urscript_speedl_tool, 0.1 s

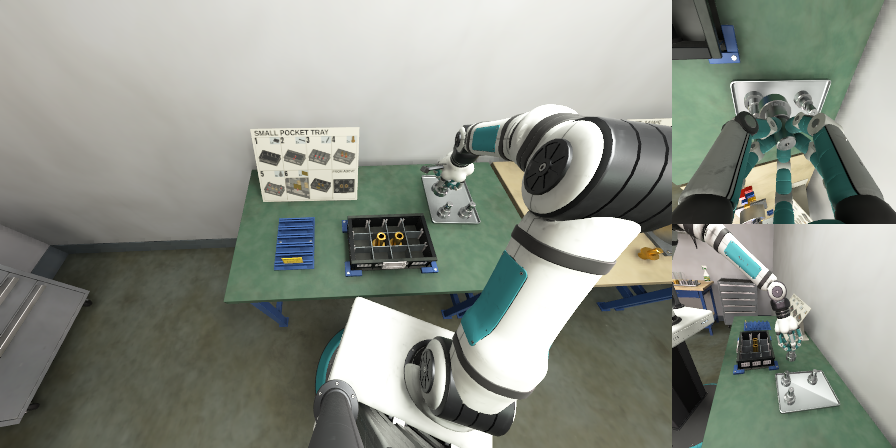R 407 610 572, 20 93 30, 75 -34 57, 19, tips 0 -18 147, 16 -6 146, 11 14 146, -10 13 146, -16 -6 146. Base. Camera 799, 0 85 53, 100 0 0

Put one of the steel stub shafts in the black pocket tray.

speedl(in_tool([-0.023, -0.222, -0.068, 0.06, -0.05, 0.15]), a=5)
rq_move(248)
set_thumb([0.000, 0.000, 0.000])
set_index([0.000, 0.000, 0.000])
set_middle([0.000, 0.000, 0.000])
set_ring([0.000, 0.000, 0.000])
set_little([0.000, 0.000, 0.000])
set_base([0.000, 0.000, 0.00])
